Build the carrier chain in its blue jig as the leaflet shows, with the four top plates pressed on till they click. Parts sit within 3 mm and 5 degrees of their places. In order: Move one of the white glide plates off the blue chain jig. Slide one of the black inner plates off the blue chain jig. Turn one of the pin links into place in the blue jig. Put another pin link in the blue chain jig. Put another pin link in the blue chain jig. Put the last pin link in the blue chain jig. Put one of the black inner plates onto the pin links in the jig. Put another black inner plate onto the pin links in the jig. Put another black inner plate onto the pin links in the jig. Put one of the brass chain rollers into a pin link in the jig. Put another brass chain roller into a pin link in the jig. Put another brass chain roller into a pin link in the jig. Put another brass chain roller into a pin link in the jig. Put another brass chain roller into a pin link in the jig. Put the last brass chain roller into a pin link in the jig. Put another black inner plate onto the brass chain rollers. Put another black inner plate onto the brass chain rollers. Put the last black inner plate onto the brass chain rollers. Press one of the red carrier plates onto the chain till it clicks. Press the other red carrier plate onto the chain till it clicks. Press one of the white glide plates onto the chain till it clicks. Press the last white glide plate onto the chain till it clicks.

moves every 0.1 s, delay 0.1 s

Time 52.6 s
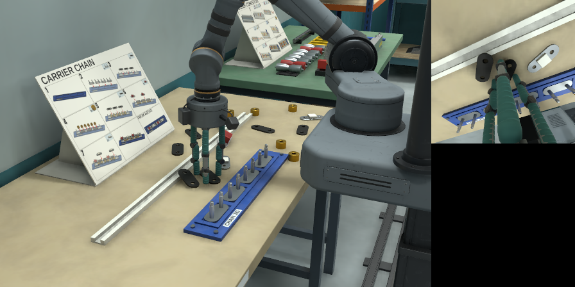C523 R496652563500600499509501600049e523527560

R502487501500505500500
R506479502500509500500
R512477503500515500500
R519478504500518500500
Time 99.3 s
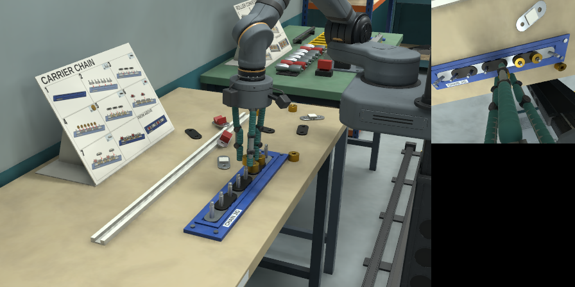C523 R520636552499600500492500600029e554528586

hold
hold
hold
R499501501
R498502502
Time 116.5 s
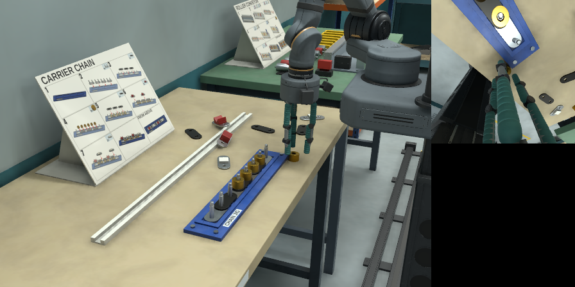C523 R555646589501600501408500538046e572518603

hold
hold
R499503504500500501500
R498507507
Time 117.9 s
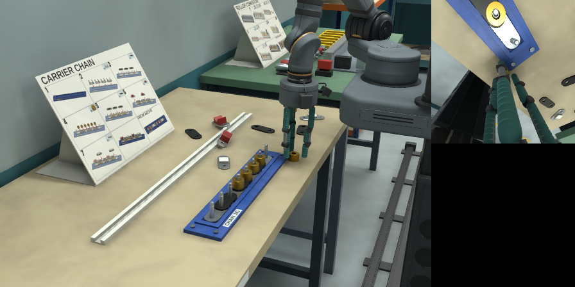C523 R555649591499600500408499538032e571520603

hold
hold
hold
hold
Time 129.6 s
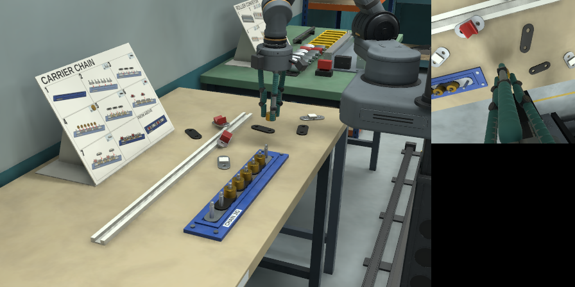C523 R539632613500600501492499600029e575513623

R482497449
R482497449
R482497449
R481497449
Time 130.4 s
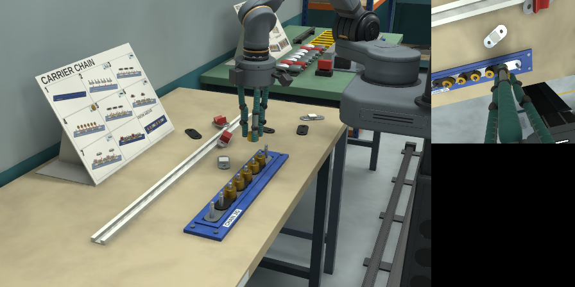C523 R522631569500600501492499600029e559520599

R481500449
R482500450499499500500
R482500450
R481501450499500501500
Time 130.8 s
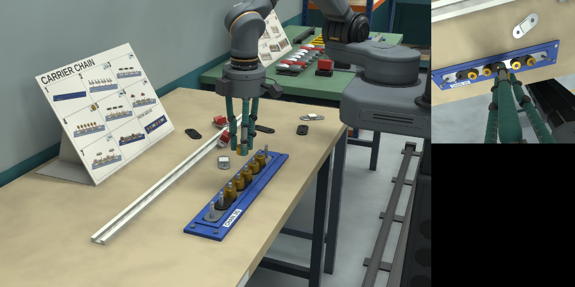C523 R514631550501600501492499600029e550526584

R481503449
R482504451
R484505455
R486506462
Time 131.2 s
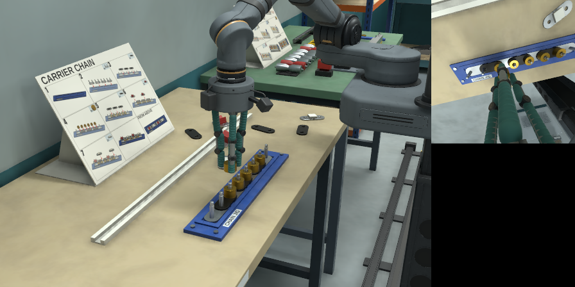C523 R506632529501600501492499600029e542534568

R489507470
R492507481
R495507489
R498504496
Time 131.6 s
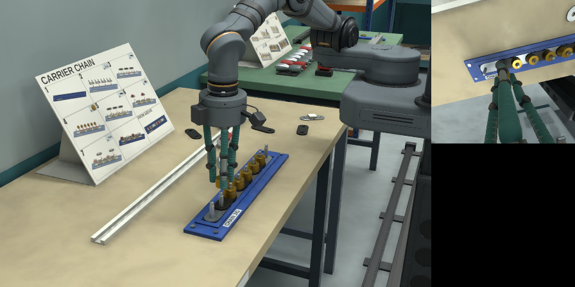C523 R502636519500600501492499600029e538540560

hold
hold
hold
R500503500
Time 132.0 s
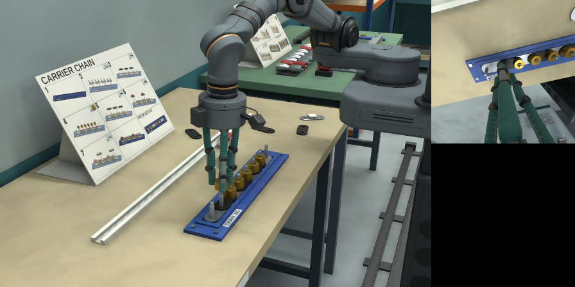C523 R502636520500600500492500600029e538540560

R500507500
R500508500
R500508500
R500508500
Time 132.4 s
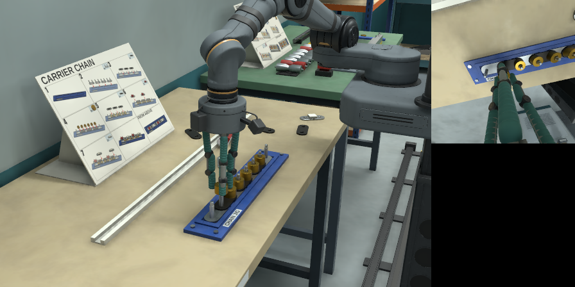C523 R502639520500600500492500600029e538542560

R500509500
R500511500
R501512501
R501512501
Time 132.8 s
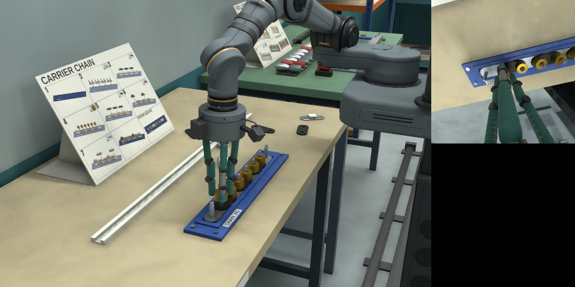C523 R502645519500600500492500600029e537544559

R500510500
R500506501
hold
hold
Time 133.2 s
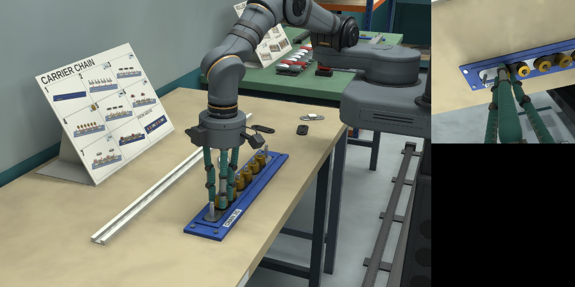C523 R502646519500600500492500600029e537546559

R500500500
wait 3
R500500500500500500536
hold
hold
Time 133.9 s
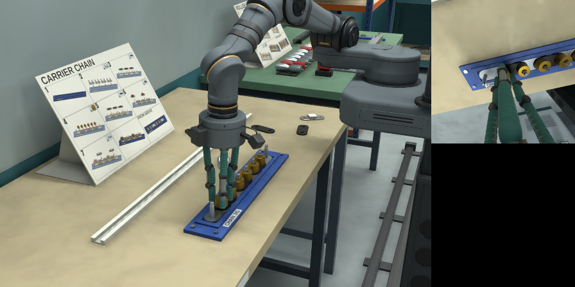C523 R502646519500600500492500600034e537546558

hold
hold
hold
hold
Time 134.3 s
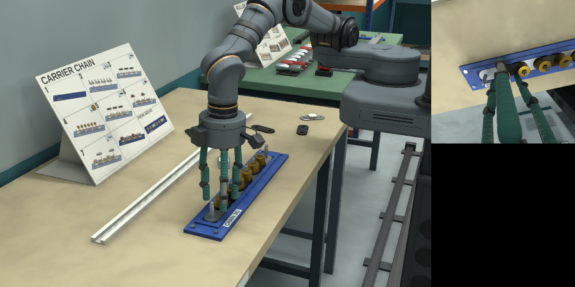C523 R502646519500600500492500600065e537546558

hold
R500495500
R500483501
R499473508
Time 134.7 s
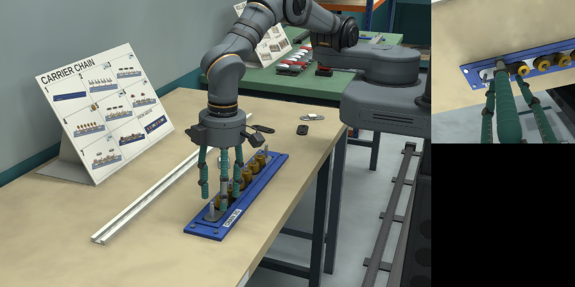C523 R502642520500600500492500600065e537544559

R496470525500501500500
R492474541500502500500
R490481550500503499500
R490488552500503499500
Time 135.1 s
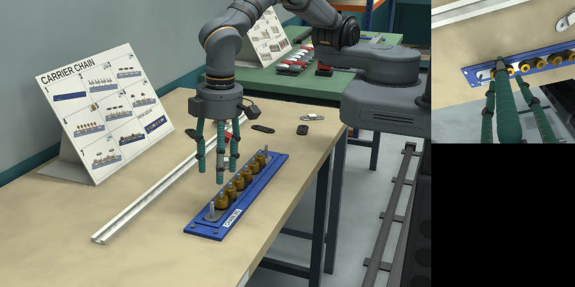C523 R499632538499600500495500600065e539534572

R491493552
R491495553501502499500
R490497554501503499500
R489498554501503500500
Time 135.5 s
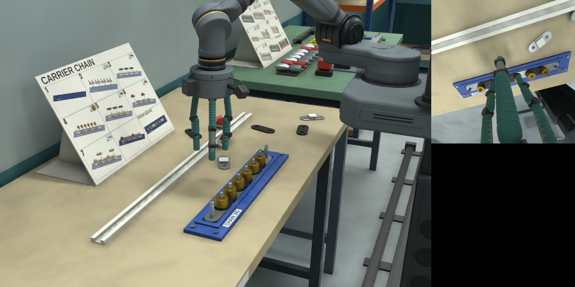C523 R496630561500600500499500600065e539529587

R489500554501502500500
R490501554500502500500
R490502554500502500500
R490502554501503500500
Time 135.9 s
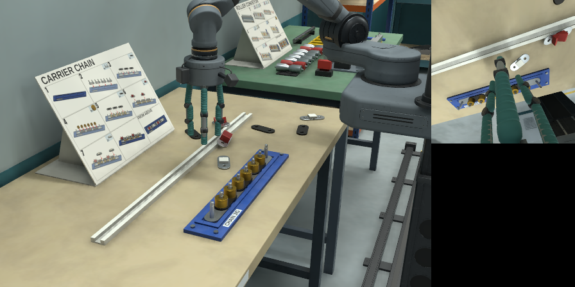C523 R492630581500600499501501600065e539527601

R490504553
R490506553500502500500e497507531
R490507554500503500500
R491508554
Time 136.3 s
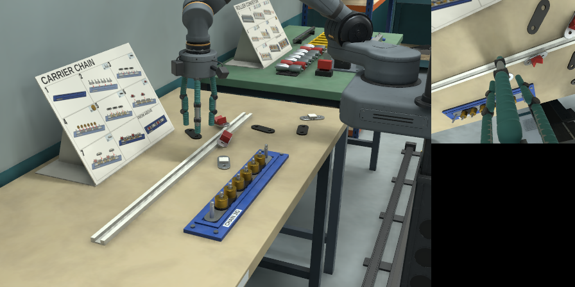C523 R488633607500600499505501600065e538529615

R490511553501502500500
R490514551501503500500
R491516549
R493518543500502501500
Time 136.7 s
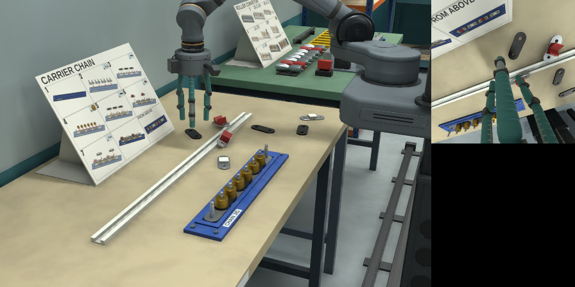C523 R485638627501600500508500600065e535534627

R494519533501502501500
R495519522501502500500
R497516511
R499511504
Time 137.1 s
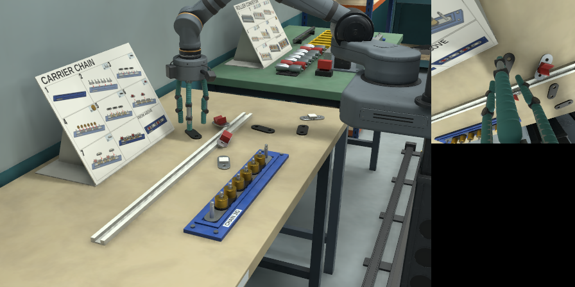C523 R483647637501600500510500599065e532540633

hold
hold
R500500500
hold
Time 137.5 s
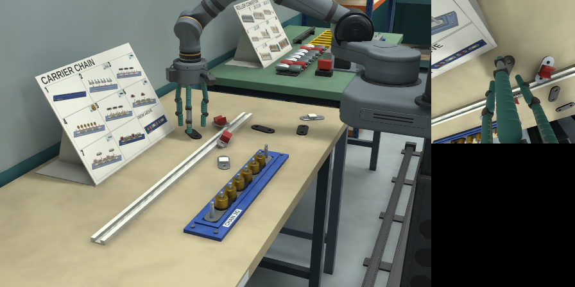C523 R483647638500600500510500599065e531541633

R499502501
R499507502
R499512502
R500513501499500501500
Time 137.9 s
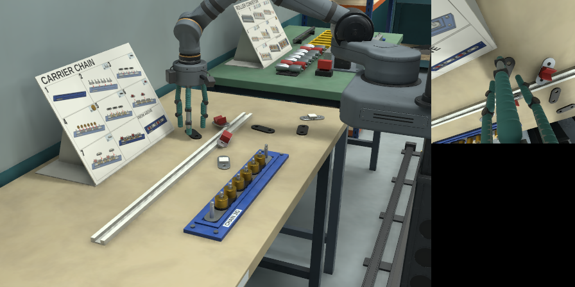C523 R483650638501600500511500599065e530543633

R500509500
R501504500
hold
hold
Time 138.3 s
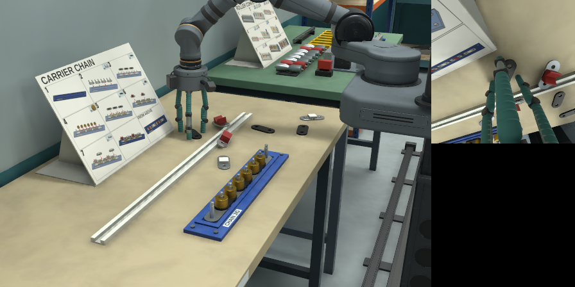C523 R483652638500600499510501599065e530544634

R500500500500501500460
R500500500500501500460
R500500500500500500460
R500500500500499500460
R500500500500500500460
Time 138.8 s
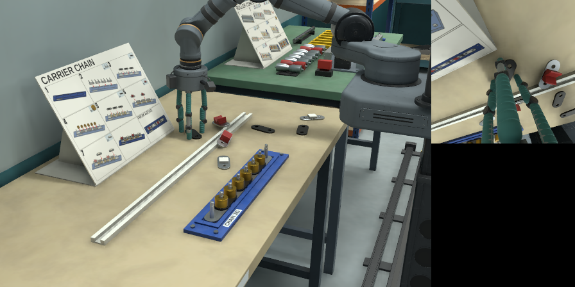C523 R483652638499600499511501599050e530544634

R500500500500500500490
R500500500500500500490
R500500500500500500490
R501495499500501500500
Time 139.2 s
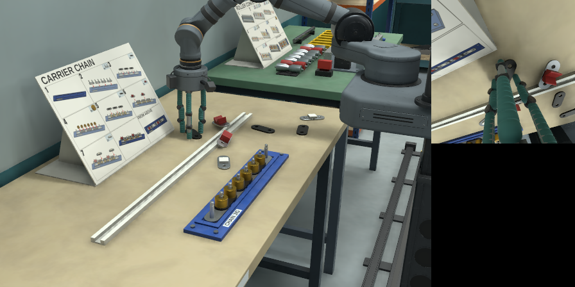C523 R483652638500600499511501599049e530544634

R503483496500504500500
R508472488500508499500
R516469474500512499500
R523473462500515499500e522474480
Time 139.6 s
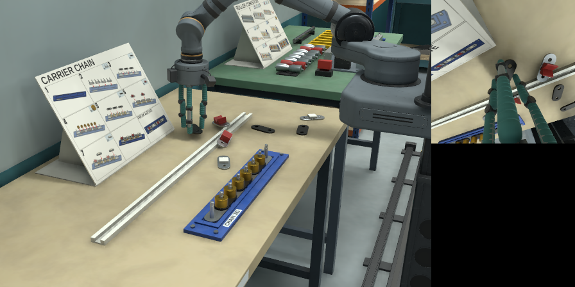C523 R487643633500600499522501597049e535536630

R528478456500516499500e524477478
R530482455500515499500
R530486454499515499500
R529490453499515499500
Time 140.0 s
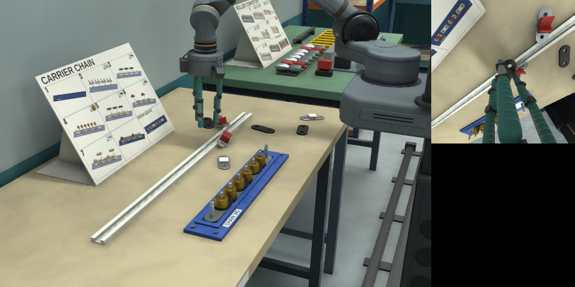C523 R499635613499600500544500590049e546526620

R530492453500515499500
R530493453500514499500
R531495453499514499500
R530497453499515499500
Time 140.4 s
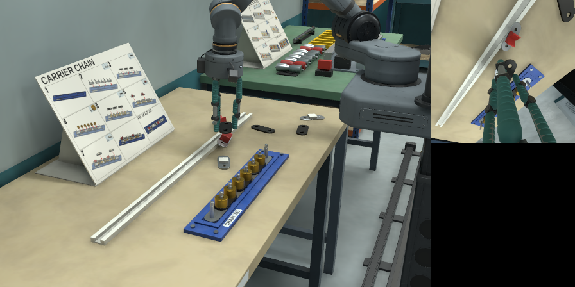C523 R511632593499600500563500578049e553521610

R529500455499515499500
R527504459499514499500
R522508466499512499500
R516509475500510499500
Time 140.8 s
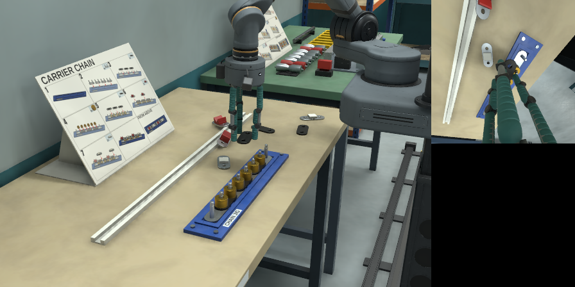C523 R522633575500600500577500563049e558520600

R509509486500507500500
R504508493499504500500
R502504498499502500500
hold
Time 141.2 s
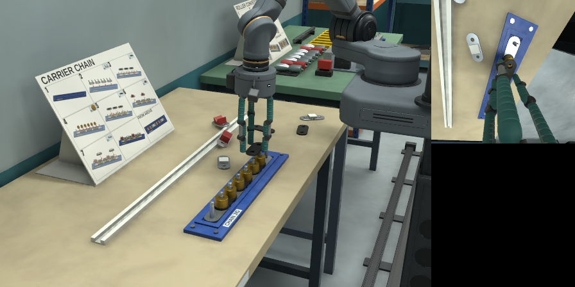C523 R525636571500600500582500557049e558522597

hold
hold
R501503500
R502505500
R502507500e502506500
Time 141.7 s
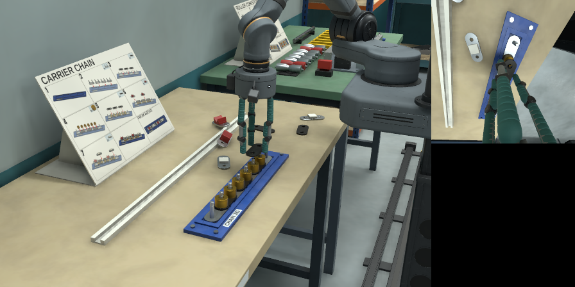C523 R525638571500600500582500557049e557522596

R501507500
R500507500
R500507500
R500507500
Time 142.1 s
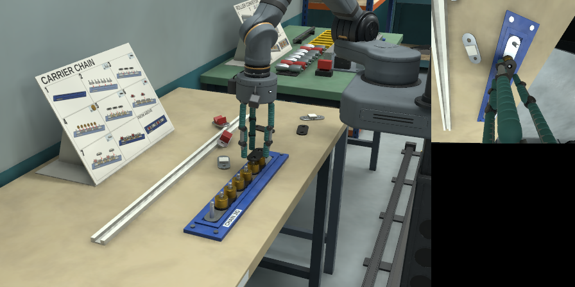C523 R525640571500600500582500557049e557525596

R501507500
R500504500
R500501500
hold
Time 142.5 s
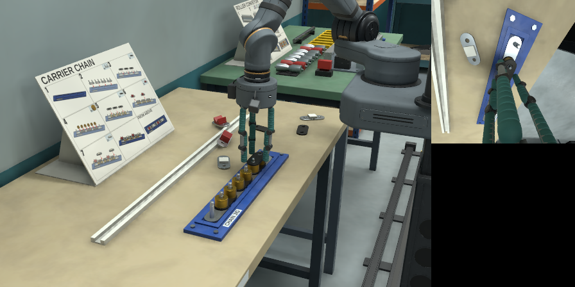C523 R525643571500600500582500557049e557526595

hold
R500501500500500500517
hold
hold
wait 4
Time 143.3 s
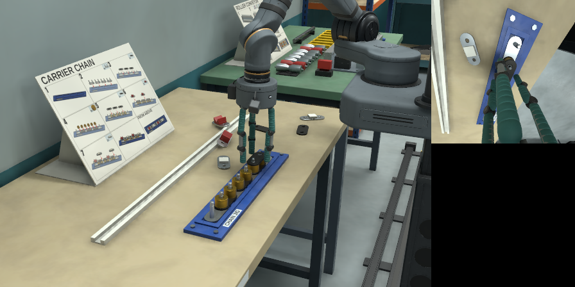C523 R525643571500600500582500557064e556526595

hold
R501494503
R504484508500499500500
R510480519500498500500
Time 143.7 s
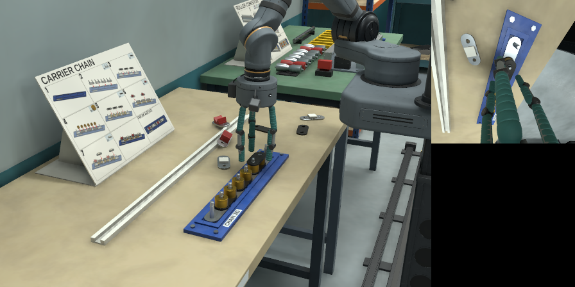C523 R526640573500600500582500558066e558523597

R518483532500497500500
R524489542500497499500
R525494546500497499500
R525497547500497499500
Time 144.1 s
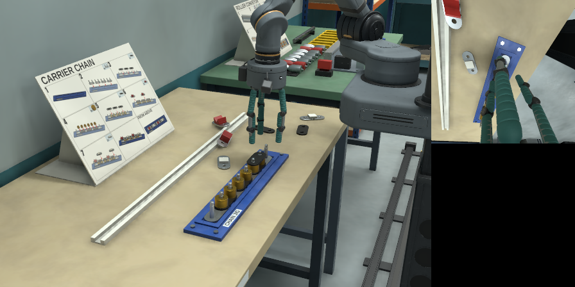C523 R535634589500600500579501561066e568516609

R525499546501497499500
R525500546501497500500
R525502547501498500500
R525504547501498499500
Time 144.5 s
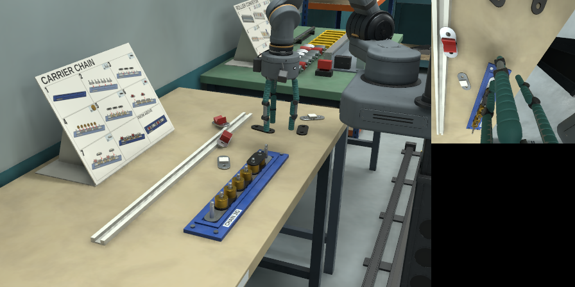C523 R547634609499600500576501565066e578512620

R525505547501497499500
R525506546501497500500e520502522
R526508546501498500500e521504522
R526510545501498499500e517507521
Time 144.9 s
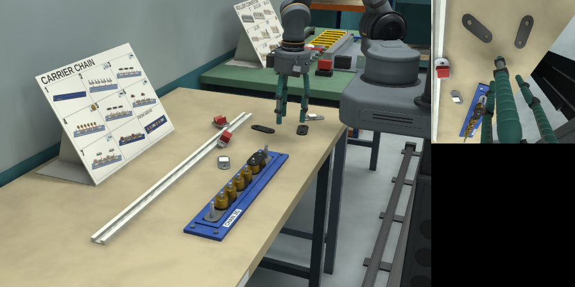C523 R558637628500600500574501568066e586512630

R522513542501497499500e514509520
R519515536501497500500e507509519
R515516528501498500500e501510516
R510515519501498500500e499510511
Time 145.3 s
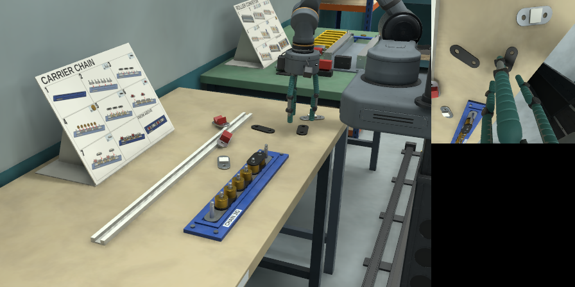C523 R567643644500600499571500570066e589516639

R505513510e494509507
R502508504e495506503
hold
R500500500
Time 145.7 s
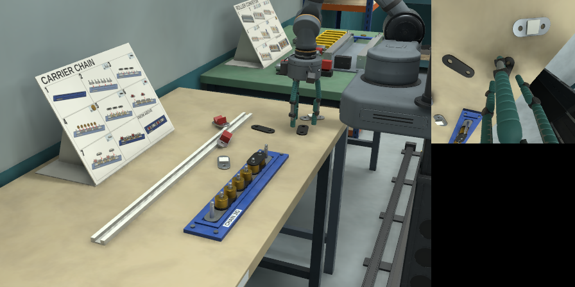C523 R568647646500600500570500571066e588518641

hold
hold
R499507500
R500512500499500500500
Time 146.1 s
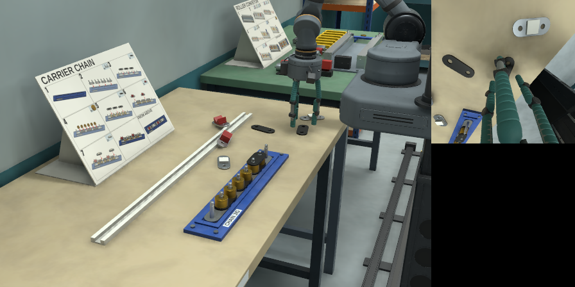C523 R569649646500600500570500571066e587519641

R500513499
R500510500
hold
R500501500
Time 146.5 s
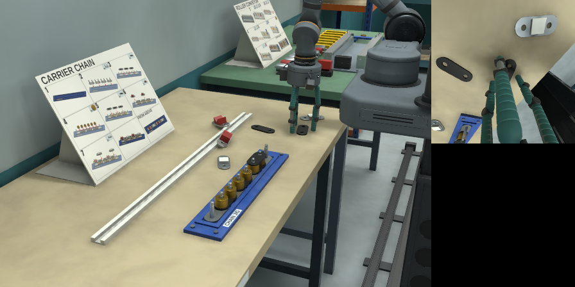C523 R569652646500600499570500571066e584522642

R500500500
hold
R500500500500500500460
R500500500500500500460
R500500500500500500460
R500500500500500500460
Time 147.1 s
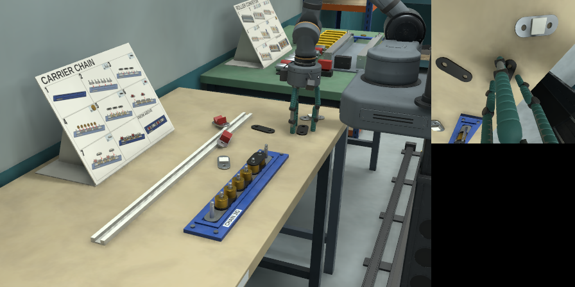C523 R569653646500600499570500571053e584522642

R500500500500500500460
R500500500500500500490
R500500500500500500490
R500500500500500500490
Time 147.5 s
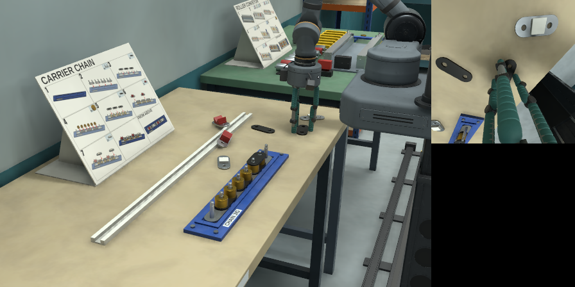C523 R569653646500600499570500571049e584522642

R500498499
R498488496
R495477490500501500500
R488473476500502500500
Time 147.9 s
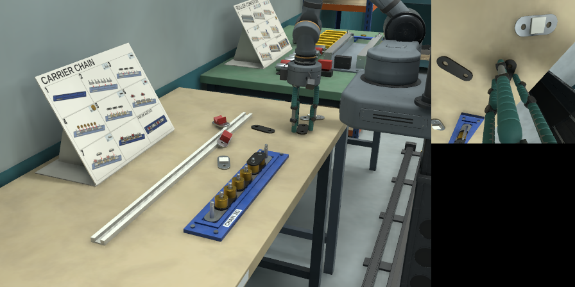C523 R568647644500600500571501571049e587518640

R480476463500502500500
R476481456500502499500
R475485454499503499500
R476488453
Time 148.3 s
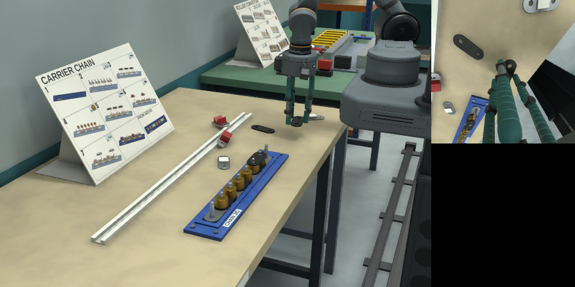C523 R558639627500600500573499568049e586513629

R476490452499502500500e492502477
R475491452499502501500
R476492452499502501500
R475493452499502500500
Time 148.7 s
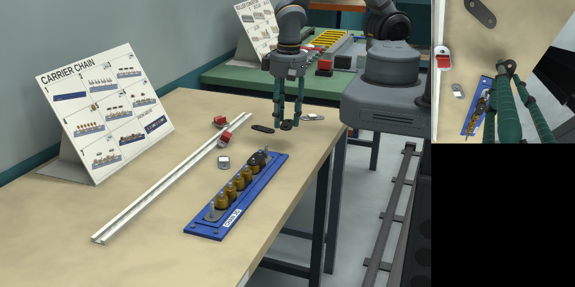C523 R547634607500600500575500566049e581515619

R475495453499503500500
R475496453
R476496453499502500500
R475497452499502500500
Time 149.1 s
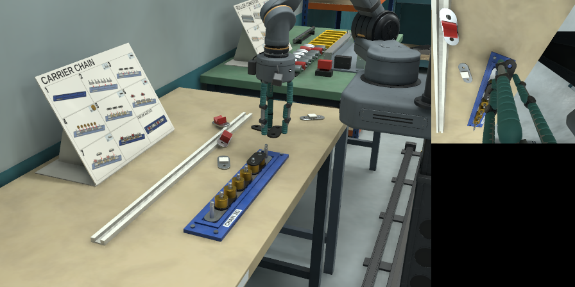C523 R537633589501600500577499563049e571518609

R474498452499502501500
R475500453500502501500
R476501453500502501500
R476503455499502501500
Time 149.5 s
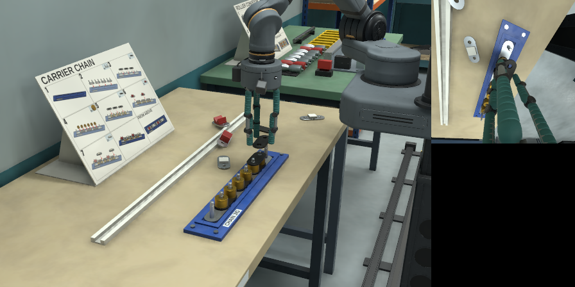C523 R526632569501600501580499560049e561524596

R477504458499503501500e481521474
R481506465e484520477
R486508472499501501500e486514481
R491509482499501501500e490509487
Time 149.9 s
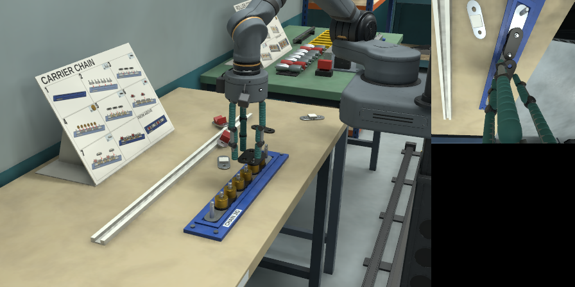C523 R517634552501600501582499558049e552532586

R495509491e494508492
Re499505498
R500501500
hold
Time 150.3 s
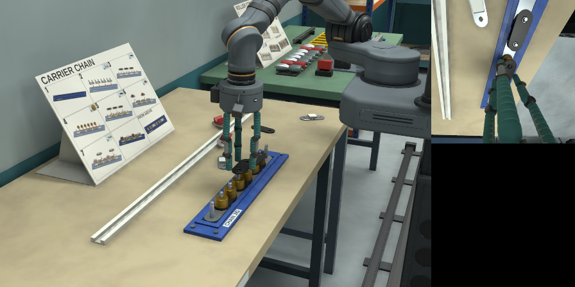C523 R515637549500600500582500557049e551535584

hold
R499503500500501500500
R499507501
R500509501500501500500
